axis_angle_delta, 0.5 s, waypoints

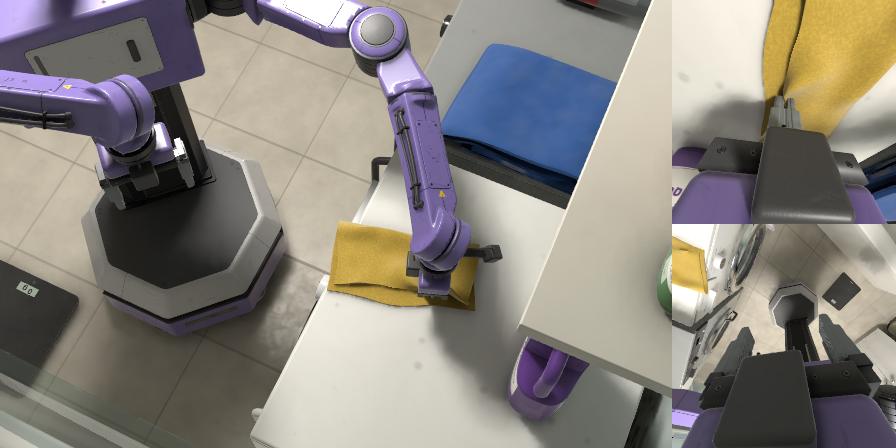R 423 33 296, 0 0 -100, 0 -100 0, 94. L 618 411 22, -1 0 -100, -90 44 1, 3. Camera 1083 123 1448, -40 11 -91, 33 94 -3

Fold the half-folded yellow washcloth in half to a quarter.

right position: 0.0 0.0 0.0
left position: -0.3 0.1 2.7; rotation: 0.46 -0.84 0.28 0.5; gripper: 0.3
